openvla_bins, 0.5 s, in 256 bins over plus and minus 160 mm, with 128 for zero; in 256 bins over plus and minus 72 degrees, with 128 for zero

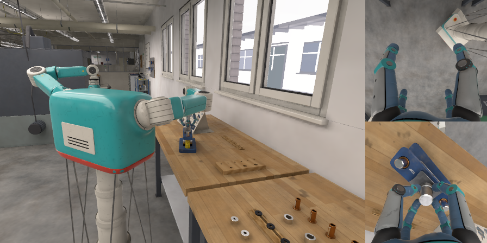R 34 19 1374, -4 97 23, -4 -23 97, 33, tips 0 -23 123, 24 0 123, 0 24 123, -24 0 123. L -558 -112 1360, -1 97 26, 87 14 -47, 126, tips 0 73 123, 73 0 123, 0 -73 123, -73 0 123. Base. Camera 529, 1 -97 -26

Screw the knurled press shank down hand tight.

128 128 128 128 128 128 40 128 130 128 123 128 128 128 124 128 132 128 128 128 128 128 128 128 128 255 128 128 128 128 128 128 128 128 128 128 128 128 128 128 128
